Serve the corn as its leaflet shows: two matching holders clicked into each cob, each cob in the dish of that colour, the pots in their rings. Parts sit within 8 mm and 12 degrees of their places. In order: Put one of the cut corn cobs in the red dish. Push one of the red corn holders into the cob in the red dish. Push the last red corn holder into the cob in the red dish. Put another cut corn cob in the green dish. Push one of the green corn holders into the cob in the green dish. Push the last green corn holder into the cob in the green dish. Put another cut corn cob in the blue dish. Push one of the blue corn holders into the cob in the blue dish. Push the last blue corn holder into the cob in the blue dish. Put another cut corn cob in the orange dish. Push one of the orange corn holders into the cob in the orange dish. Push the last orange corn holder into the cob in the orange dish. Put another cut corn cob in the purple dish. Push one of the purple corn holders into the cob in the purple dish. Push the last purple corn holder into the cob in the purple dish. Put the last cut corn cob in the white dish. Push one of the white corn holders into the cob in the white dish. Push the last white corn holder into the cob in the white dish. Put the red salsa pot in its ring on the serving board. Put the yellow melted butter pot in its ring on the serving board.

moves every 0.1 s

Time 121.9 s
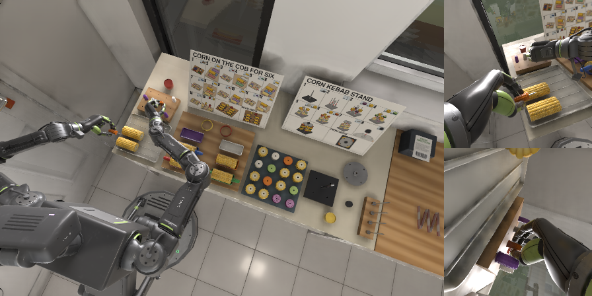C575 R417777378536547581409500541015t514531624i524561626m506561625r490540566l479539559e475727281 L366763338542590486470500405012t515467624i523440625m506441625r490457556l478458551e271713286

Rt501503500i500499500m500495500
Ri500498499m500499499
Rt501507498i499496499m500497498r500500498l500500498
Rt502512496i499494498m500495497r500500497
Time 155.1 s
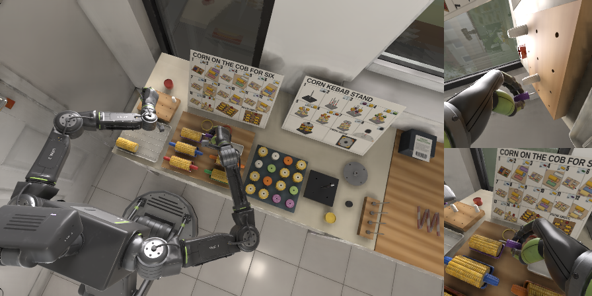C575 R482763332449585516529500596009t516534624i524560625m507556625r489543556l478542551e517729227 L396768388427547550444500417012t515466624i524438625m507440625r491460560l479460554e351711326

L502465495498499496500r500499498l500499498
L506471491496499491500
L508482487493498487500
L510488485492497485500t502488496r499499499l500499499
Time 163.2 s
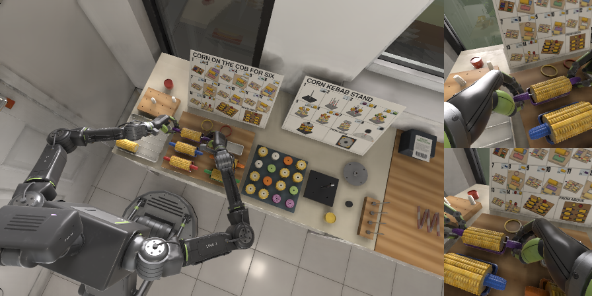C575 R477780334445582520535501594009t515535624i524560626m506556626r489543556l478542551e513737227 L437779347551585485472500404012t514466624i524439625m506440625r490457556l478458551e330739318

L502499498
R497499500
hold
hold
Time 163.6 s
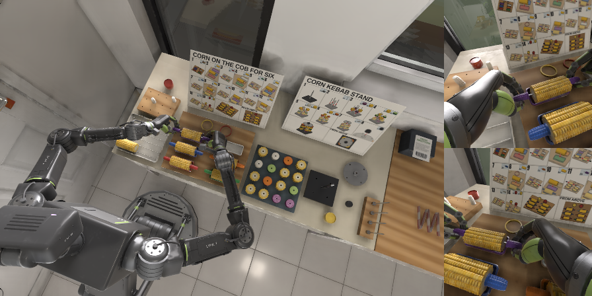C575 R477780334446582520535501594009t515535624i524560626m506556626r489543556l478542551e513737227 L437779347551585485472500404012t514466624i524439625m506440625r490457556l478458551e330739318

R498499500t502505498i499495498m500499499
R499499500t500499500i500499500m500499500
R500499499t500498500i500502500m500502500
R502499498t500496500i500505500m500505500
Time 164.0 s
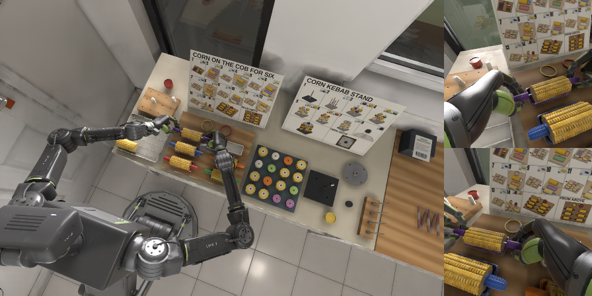C575 R477780334445581520535501594012t514532624i524562626m506557625r489543556l478542551e513737227 L437779347551585485472500404012t514466624i524439625m506440625r490457556l478458551e330739318

R503499498t501490500i500511500m500514500r500499502l500499501
R504499498t501491500i500508500m500512500r501497503l501498505 Lt504488497i498508498m500505499
R503499498t500495500i500504500r500498506l500499503
Rt500499500r500499504l501499505
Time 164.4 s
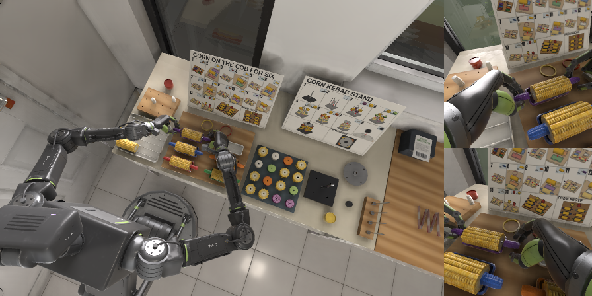C575 R479780334445581520535501594031t515524624i524570626m506570625r490540560l478540555e514737226 L437779346551585485472500404012t515466624i523439626m506440625r490457556l478458551e330739318

Ri500499500m501500500l501499504
Rr500500502
Rr500500502l500499502
Rr500500502l500500502
Rr500500502
Rr500500502
Rr500500502
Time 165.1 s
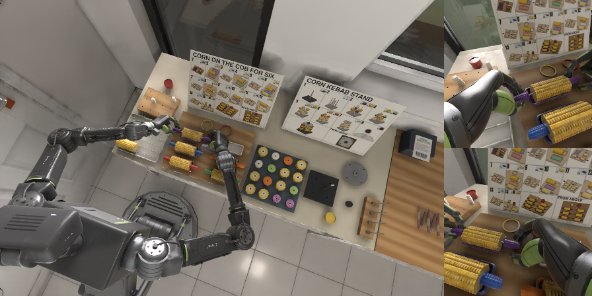C575 R479780334445581520535501594030t515524624i524569626m507569625r490540565l478539560e514737226 L437779346551585485472500404012t515466624i523438626m506440625r490457556l478458551e330739318

R499498500500500499500
R497496500499498496500
R495495500498496493500
R495494501497495492500
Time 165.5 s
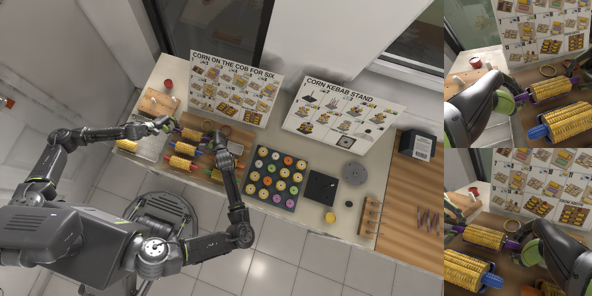C575 R478779334451585516531500595030t515524624i524569626m507569625r490540566l478539560e514736228 L437779346551585485472500404012t516466624i523438626m506440625r490457556l478458551e330739318

R495494501497496492500
R496495500498497495500 Lt502488496m500504498
hold
hold
Rt500504500i500494500m500495500
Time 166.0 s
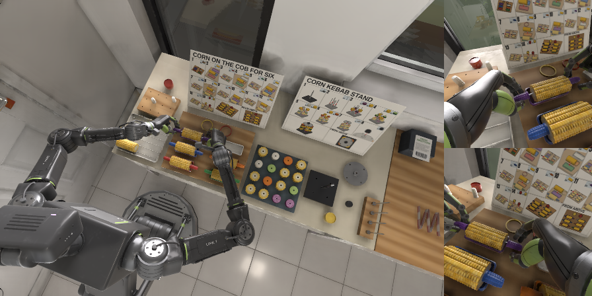C575 R477778334455589512528501596030t515524624i524569626m507569625r490540566l478539560e514735230 L437779346551585485472500404012t515466624i523438626m507440625r490457556l478458551e330739318

Rt500505500
Ri500493500m500495500
Rt500504500i500493500m500495500
Rt500504500i500493500m500495500
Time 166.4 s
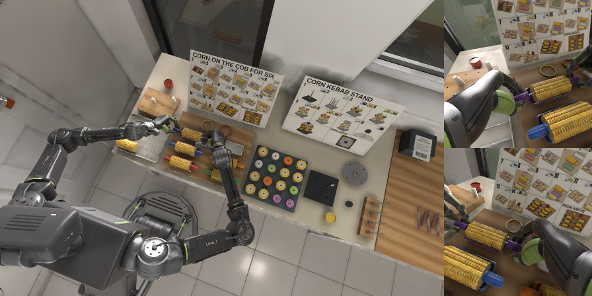C575 R477778334455589512528501596018t515529624i524562626m507563625r490540566l478539560e514735230 L437779346551585485472500404012t515466624i523438626m507440625r490457556l478458551e330739318

Rt500504500i500498499m500494500
Rt500499500m500494500
Rt500499500m500494500
Rt500505498i499495499m499498498l501500499
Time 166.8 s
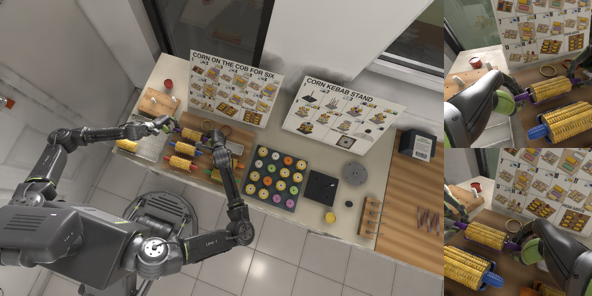C575 R477778334455589512528501596015t515529625i524560625m507558626r490540566l478539560e514735230 L437779346551585485472500404012t515466624i523439626m507440625r490457556l478458551e330739318

Rt501512497i499493499m499498498r500500497l501500497
Rt500510498i499495499
Rt501509498i499495499m500497498r500500497
Rt501509498i499494498m500496498r500500497l501500497
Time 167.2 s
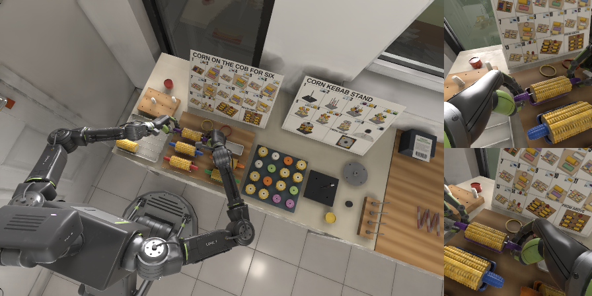C575 R477778334455588512528501596012t515532624i524559626m506559625r490540563l479539557e514735230 L437779346551585485472500404012t515466624i523439626m507440625r490457556l478458551e330739318

hold
Ri499493498r500500497
Rt501510497r500501497l500500498
Rl500500498
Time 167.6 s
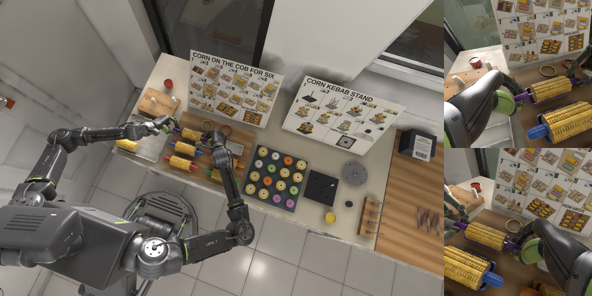C575 R477778334455588512528501596012t515532624i524559626m506559625r490540559l479539554e514735230 L437779346551585485472500404012t515466624i523439626m507440625r490457556l478458551e330739318

Rm500495498r500501497l500500498
Rl500501498
Rt501513496i498492497m500494497r500501499 Lt502486495i499508497m499505498
R496499502499499498500t502520493i497488495m499491495r499502499 L502498499500499501500t503477491i499513495m499509496r500500501l501500501
R492498504t502526490i497485494m499488494l500501500 L505498498501499502500t504472488i498515494m499511495
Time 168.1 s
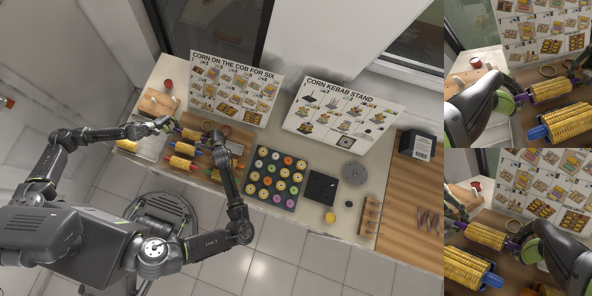C575 R477778334457589511527501596011t514532624i524558625m506558625r490542557l478540552e513735231 L438779346550585485473500404011t514465624i524439625m506440625r490457556l478458551e331739318

R489498505500499498500t503528489i497485494m499488494 L507498498i498516494m499512495
R488499503t505529488i497485494m499487494l500501499 L506499497m499513494r499500500
R487499503r500501499 L507499496500500500500t506472488
R486500503t507529488e498500507 L509499495t507472488i497514495l500500499
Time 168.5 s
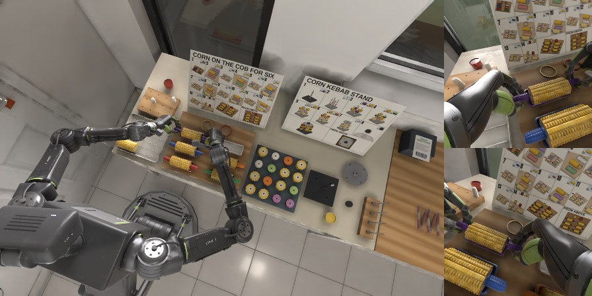C575 R476778335459590511528501596010t511532624i523556625m505558625r490543556l478542551e513736233 L439779347548587487474500403010t511465624i524441625m505441625r490457557l479458551e333739318

R485500504 L510499494
R484500503 L511499493t507471488m501513494r500499499
R484500503 L511499492
R486500502 L510499492
